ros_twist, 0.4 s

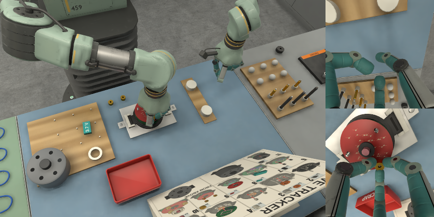R 524 72 60, 0 0 -100, 92 39 0, 13, tips 0 -15 146, 13 7 146, -12 7 145. L 458 358 80, 0 0 -100, -94 -34 -1, 9, tips 0 0 147, 16 -10 108, -16 -10 109. Base. Camera 845 -93 721, -44 27 -86, 40 91 8

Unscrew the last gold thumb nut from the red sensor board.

right_twist: {linear: {x: 0.001, y: 0.001, z: 0.021}, angular: {x: 0.02, y: 0.00, z: -0.29}}
right_gripper: {position: 0.016}
right_thumb: {thumb_x: 0.000, thumb_y: -0.019, thumb_z: 0.005}
right_index: {index_x: 0.019, index_y: 0.018, index_z: 0.008}
right_middle: {middle_x: -0.017, middle_y: 0.006, middle_z: 0.006}
left_twist: {linear: {x: 0.000, y: 0.000, z: 0.000}, angular: {x: 0.00, y: 0.00, z: 0.00}}
left_gripper: {position: 0.010}
left_thumb: {thumb_x: 0.000, thumb_y: 0.000, thumb_z: 0.000}
left_index: {index_x: 0.000, index_y: 0.000, index_z: 0.000}
left_middle: {middle_x: 0.000, middle_y: 0.000, middle_z: 0.000}
cmd_vel: {linear: {x: 0.000, y: 0.000}, angular: {z: 0.000}}
